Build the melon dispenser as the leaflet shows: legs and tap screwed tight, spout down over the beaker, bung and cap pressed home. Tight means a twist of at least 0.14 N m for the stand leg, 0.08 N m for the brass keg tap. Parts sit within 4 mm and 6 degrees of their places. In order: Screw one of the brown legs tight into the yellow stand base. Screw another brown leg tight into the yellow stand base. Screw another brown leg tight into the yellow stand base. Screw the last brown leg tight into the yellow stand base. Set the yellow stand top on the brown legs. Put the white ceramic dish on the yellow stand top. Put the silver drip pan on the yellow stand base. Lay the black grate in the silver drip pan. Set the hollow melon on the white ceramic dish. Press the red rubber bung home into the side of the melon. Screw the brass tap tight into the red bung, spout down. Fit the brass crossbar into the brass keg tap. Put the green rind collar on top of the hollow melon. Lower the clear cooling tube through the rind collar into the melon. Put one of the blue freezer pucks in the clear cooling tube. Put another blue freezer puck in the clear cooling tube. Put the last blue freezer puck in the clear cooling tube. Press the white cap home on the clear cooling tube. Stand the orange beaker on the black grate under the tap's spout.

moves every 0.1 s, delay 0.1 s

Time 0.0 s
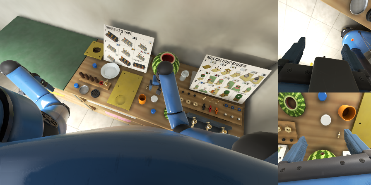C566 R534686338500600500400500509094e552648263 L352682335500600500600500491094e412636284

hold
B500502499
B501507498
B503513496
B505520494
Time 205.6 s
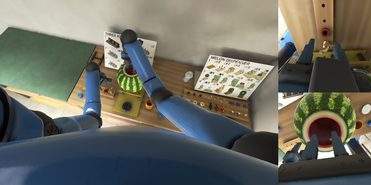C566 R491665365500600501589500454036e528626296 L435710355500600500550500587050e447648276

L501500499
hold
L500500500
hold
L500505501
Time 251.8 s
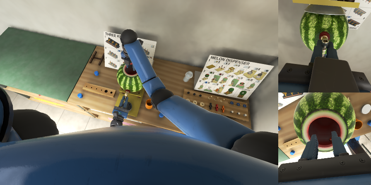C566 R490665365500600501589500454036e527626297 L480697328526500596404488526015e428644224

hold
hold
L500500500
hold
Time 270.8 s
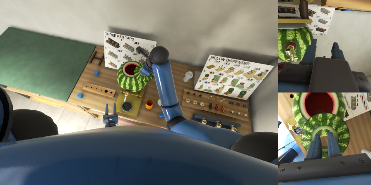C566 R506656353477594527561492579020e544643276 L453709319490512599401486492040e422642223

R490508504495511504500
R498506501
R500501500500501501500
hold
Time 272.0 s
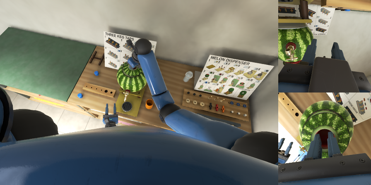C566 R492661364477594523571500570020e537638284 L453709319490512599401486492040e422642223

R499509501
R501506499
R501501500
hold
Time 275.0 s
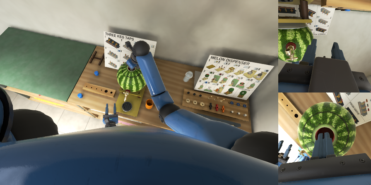C566 R491663365476594524571500570003e537638284 L453709319490512599401486492040e422642224

R515482500500503501500
R524488505499506503540
R535494511500508504540
R544498516501510504540
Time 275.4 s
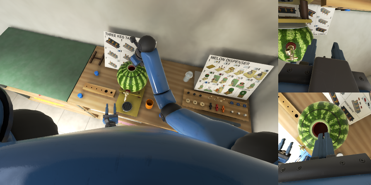C566 R498656365476594525575502566003e540638285 L454709319490512599401486492040e422642224

R548504517501511503540
R548510517501512503540
R548514517502512502540
R547516516503511501534
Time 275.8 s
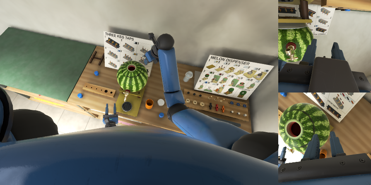C566 R521659373475592531586506551042e550640284 L453709319490512599401486492040e421642224

R547518514503511501500
R547519513503511502500
R548519511503511502500
R548518509503511503500
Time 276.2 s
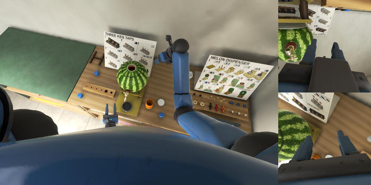C566 R542667380478590539593507536070e557642281 L453709319490512599401486492040e422642224

R548518509503511504500
R548518509503511504500
R547520509503511503500
R547522510504510502500
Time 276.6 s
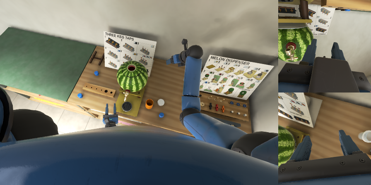C566 R564676384480587546597512520070e564642280 L453709319490512599401486492040e421642224

R546524510504510500500
R545526509503509498500
R545528507502508496500
R544529505502508495500
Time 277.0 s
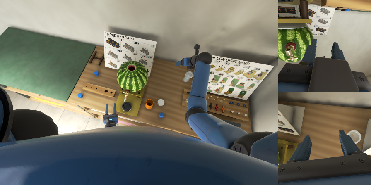C566 R582686387486584552599511508070e568642280 L453709319490512599401486492040e421642224

R541530503502506494500
R537530501501505494500
R526525499501503495500
R515518499500501496500
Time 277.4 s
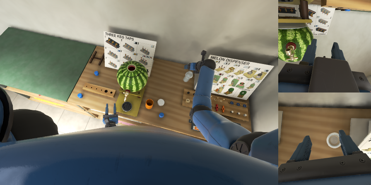C566 R602700389498584555600503498070e574639283 L453709319490512599401486492040e421642224

R506510499500500497500
hold
hold
hold
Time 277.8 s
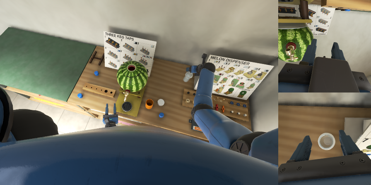C566 R605704388501584555600500498070e574639284 L453709319490512599401486492040e421642224

R499510501
R499519501
R499522501
R500522501
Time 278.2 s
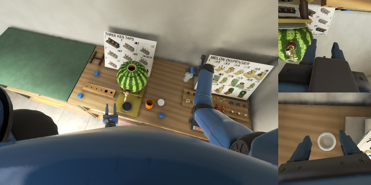C566 R604710389501584555600500498070e575637286 L453709319490512599401486492040e421642224

R500518500
R500512499
hold
R500501500
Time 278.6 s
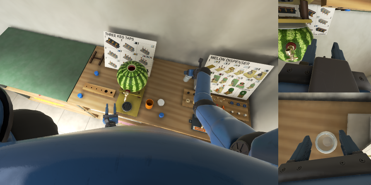C566 R604717389501584555600500498070e576636289 L453709319490512599401486492040e421642224

hold
R500499500500500500472
hold
hold
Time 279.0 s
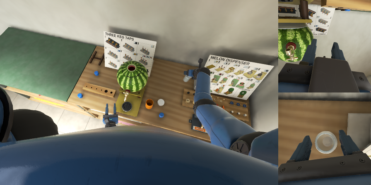C566 R604717389501584555600500498070e576636289 L453709319490512599401486492040e421642224

hold
hold
hold
hold
R500500500500500500495
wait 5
R500492500
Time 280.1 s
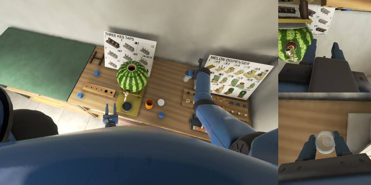C566 R604717389501584555600500498045e576636289 L453709319490512599401486492040e421642224

R499484500
R497479501500499500500
R493476501500498500500
R484471503500496500500
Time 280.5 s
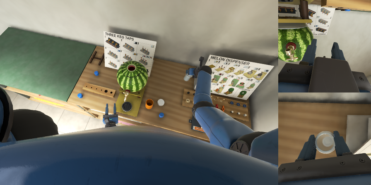C566 R603710389501584555600500499045e574638285 L453709319490512599401486492040e421642224

R475467503500493499500
R470463501500492499500
R466462499500491499500
R464462496500491499500
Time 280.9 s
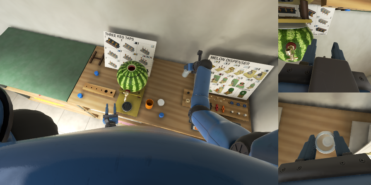C566 R592695390496584555600498509045e569641281 L453709319490512599401486492040e421642224

R463463493500491499500
R463464490500491500500
R463466488499491500500
R463467487498491500500
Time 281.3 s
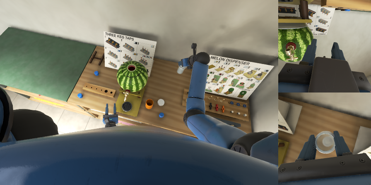C566 R576678386490584554597497522045e564643277 L453709319490512599401486492040e421642224

R462468486498491500500
R460469485497491501500
R459470486497492501500
R458470488498492501500
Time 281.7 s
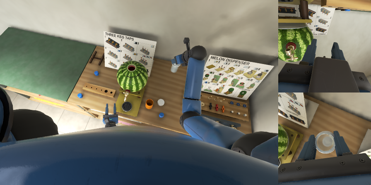C566 R558664379484586549594498535045e560644277 L453709319490512599401486492040e421642224

R457471490499491501500
R457471492501491501500
R457470492503491501500
R457470491504491501500
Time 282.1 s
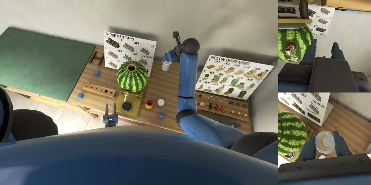C566 R542653375478586546589499545045e556643279 L453709319490512599401486492040e421642224

R457471490505491501500
R456473488505491501500
R456475485504491502500
R456479482502491502500
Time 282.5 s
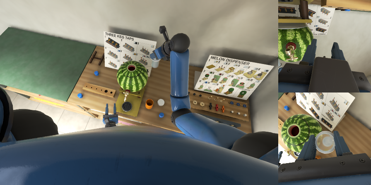C566 R520639370469582549581495558045e549642281 L453709319490512599401486492040e421642224

R456485480499491501500
R460494480497491500500
R467501481496493500500
R478507487496496500500
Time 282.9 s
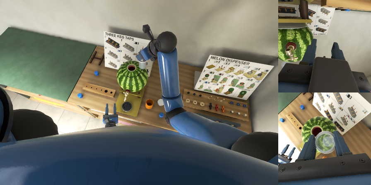C566 R502634361463582543573497568045e543641281 L453709319490512599401486492040e422642224

R489510493496498500500
R496507496
hold
hold
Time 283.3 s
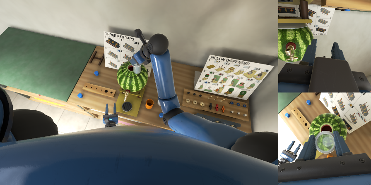C566 R497637358462584538571500570045e542641280 L453709319490512599401486492040e421642224

hold
R494500506
R488500513
R484501517501500500500
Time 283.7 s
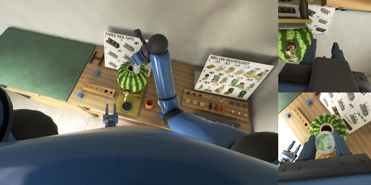C566 R495637360462584538571500570045e540640283 L453709319490512599401486492040e421642224

R483501518
R487502514
R492502509
R497505504
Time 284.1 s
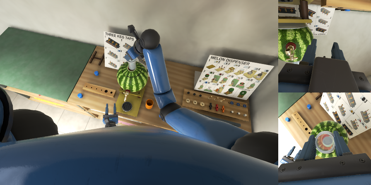C566 R489638366462584539571500571045e538637285 L453709319490512599401486492040e422642223

R500508500
R501506499
hold
R500500500
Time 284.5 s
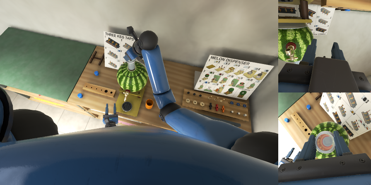C566 R488641368461584539571500570045e538638285 L453709319490512599401486492040e421642224

hold
hold
R500503499
R500506499
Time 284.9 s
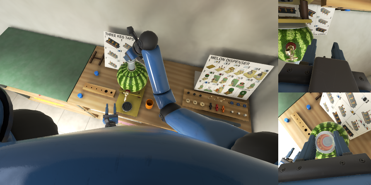C566 R488641367462584539571500570045e538638285 L453709319490512599401486492040e422642224

R500510499
R500513500
R500519500
R500524500
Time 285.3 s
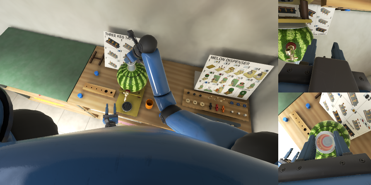C566 R488648367462584539571500570045e539640282 L453709319490512599401486492040e421642224

R500526500
R500524500
R501519499
R501514499
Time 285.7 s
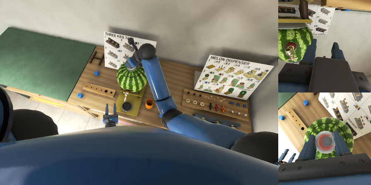C566 R488658367461584539571500570045e541642278 L453709319490512599401486492040e421642224

R500511500
R500509500
hold
hold
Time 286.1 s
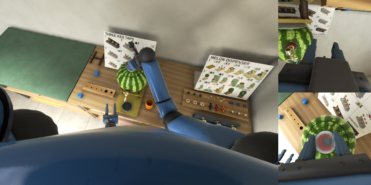C566 R488662367461584539571500570045e542643277 L453709319490512599401486492040e421642224

hold
R500501500500500499519
hold
hold
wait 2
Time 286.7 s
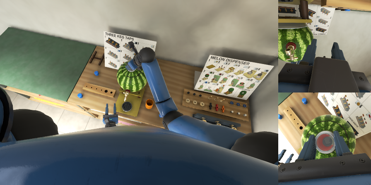C566 R488662367462584539571499570047e541643277 L453709319490512599401486492040e421642224

hold
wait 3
R500499500
hold
hold
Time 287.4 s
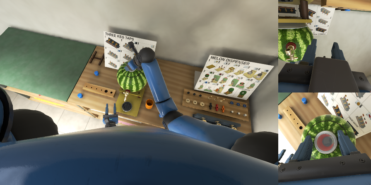C566 R488662367462584539571499570064e541642277 L453709319490512599401486492040e421642224

R503492496
R507484493
R510480490500499500500
R512479488500497499500
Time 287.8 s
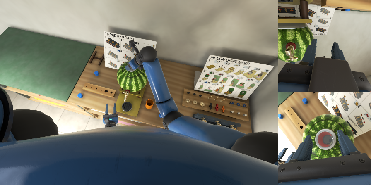C566 R491656365462584539571499571064e542643276 L453709319490512599401486492040e422642224

R516485487501493496500
R520495486501488493496
R528508481499483490500
R535519476498479488500
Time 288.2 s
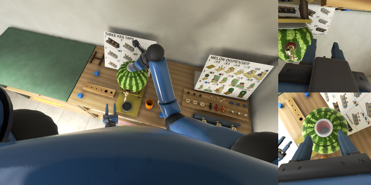C566 R500654358464587533557492582060e545644274 L453709319490512599401486492040e422642224

R538530473497477488500
R539539470495477489500
R536545468494476491500
R533547468494476494500
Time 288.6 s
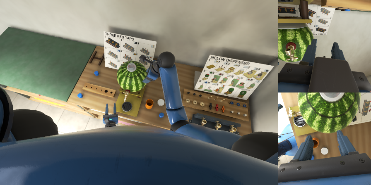C566 R517670345470594515522491597060e552648265 L453709319490512599401486492040e421642224

R530547466495476496500
R527547464495474498500
R524546462496472502500
R523545461496471505500
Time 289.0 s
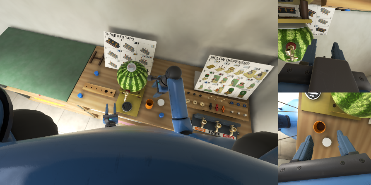C566 R529691329469595496482498598060e556650253 L453709319490512599401486492040e422642224

R523545461495471507500
R522545461493473508500
R521542463492476509500
R519537467492480510500
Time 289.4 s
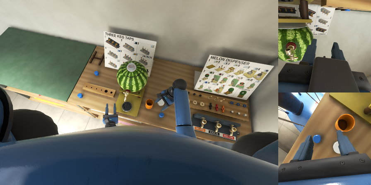C566 R539711311463589473444502583060e557651248 L453709319490512599401486492040e421642224

R513529477495485508500
R507521487498489505500
R503511495500494502500
hold
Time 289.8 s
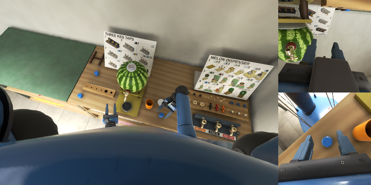C566 R543721304460584462431500572060e558651250 L453709319490512599401486492040e421642224

hold
R500509501
R500520502
R500524502
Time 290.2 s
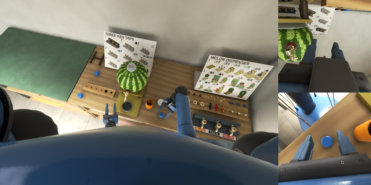C566 R543726305461584462431500572060e558650252 L453709319490512599401486492040e422642224

R501523501
R501519501
R500514500
R500507500
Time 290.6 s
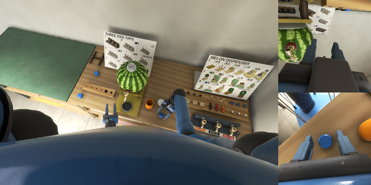C566 R543734305461584462431500572060e559650256 L453709319490512599401486492040e421642224

hold
hold
R500499500500500500471
hold
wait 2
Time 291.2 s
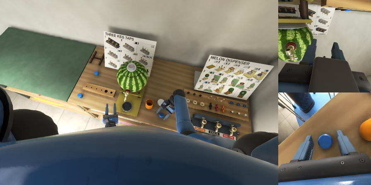C566 R543735305461584462431500572060e559650256 L453709319490512599401486492040e421642224

hold
hold
hold
hold
R500500500500500500495
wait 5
R500491500
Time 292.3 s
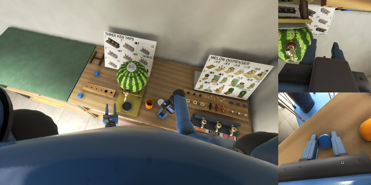C566 R543735305461584462431500572035e559650256 L453709319490512599401486492040e421642224

R500482500500501500500
R499478502499504498500
R497477506498508496500
R494473514499512495500
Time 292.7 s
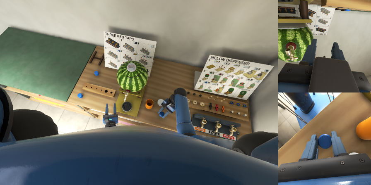C566 R543728306461584463433501574035e558650253 L453709319490512599401486492040e421642224

R490468521500515494500
R487464526502516494500
R485462529503517495500
R484460530504517496500
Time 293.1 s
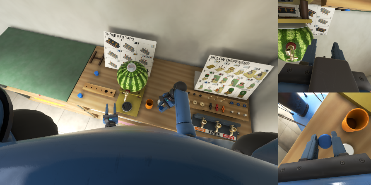C566 R538712316462589474453506588035e557650252 L453709319490512599401486492040e421642224

R483459530504516496500
R482458529505515497500
R482458529505514499500
R481458529506514500500
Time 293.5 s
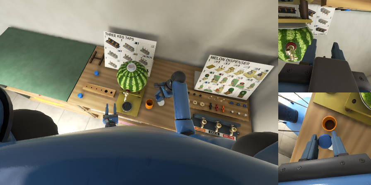C566 R532696328463592488474502597035e557650255 L453709319490512599401486492040e421642224

R481458528506514501500
R480457527505514502500
R479456525505513504500
R479455524505513505500
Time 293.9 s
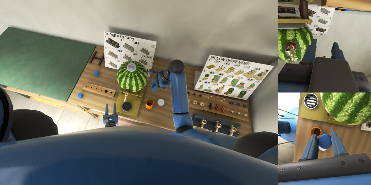C566 R522674342461592506498493600035e554648265 L453709319490512599401486492040e421642224

R478456523504514505500
R476456522503515506500
R474457521503516508500
R473464520500515508500
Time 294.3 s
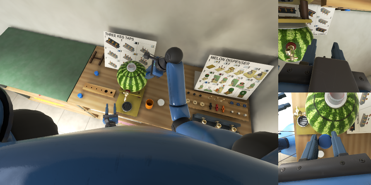C566 R513657351457588519518488598035e551646272 L453709319490512599401486492040e421642224

R473472520498515507500
R475484518496514505500
R479495515495512504500
R486504510496510503500
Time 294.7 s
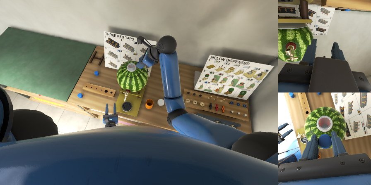C566 R500645360453584527543495590035e545641282 L453709319490512599401486492040e422642224

R492509505497507502500
R497506502
hold
hold
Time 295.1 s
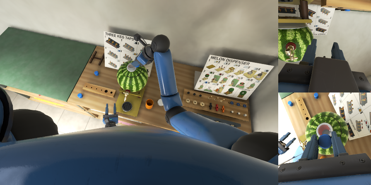C566 R497647362453584528551500586035e545641282 L453709319490512599401486492040e422642224

hold
R490503504
R482505508500500501500
R481504509
